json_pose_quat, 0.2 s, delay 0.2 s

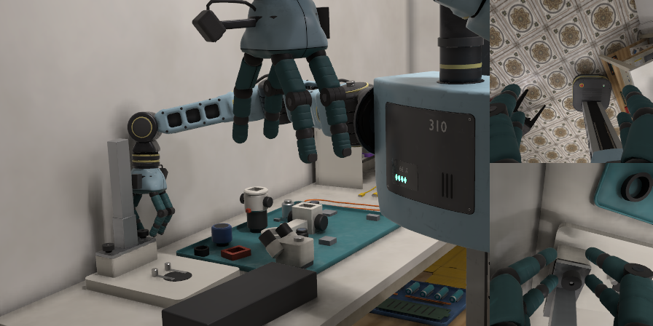R 318 -677 84, 11 10 -99, -67 74 0, 31, tips 18 -24 131, 19 24 131, -19 24 131, -19 -24 131. L 495 237 430, 0 0 -100, 0 -100 0, 112, tips 19 66 131, 19 -66 131, -19 -66 131, -19 66 131. Base. Camera 887 901 567, -45 -87 -20, -88 47 -5
{"right": {"position": [0.318, -0.677, 0.084], "rotation": [0.067, -0.360, 0.930, 0.026], "gripper": 0.031, "thumb": [0.018, -0.024, 0.131], "index": [0.019, 0.024, 0.131], "middle": [-0.019, 0.024, 0.131], "ring": [-0.019, -0.024, 0.131]}, "left": {"position": [0.495, 0.237, 0.430], "rotation": [0.000, -1.000, 0.000, 0.001], "gripper": 0.112, "thumb": [0.019, 0.066, 0.131], "index": [0.019, -0.066, 0.131], "middle": [-0.019, -0.066, 0.131], "ring": [-0.019, 0.066, 0.131]}, "base": [0.000, 0.000, 0.000]}

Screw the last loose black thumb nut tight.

{"right": {"position": [0.317, -0.676, 0.084], "rotation": [0.066, -0.311, 0.948, 0.020], "gripper": 0.017, "thumb": [0.018, -0.015, 0.131], "index": [0.019, 0.016, 0.131], "middle": [-0.019, 0.017, 0.131], "ring": [-0.019, -0.015, 0.131]}, "left": {"position": [0.494, 0.237, 0.430]}}
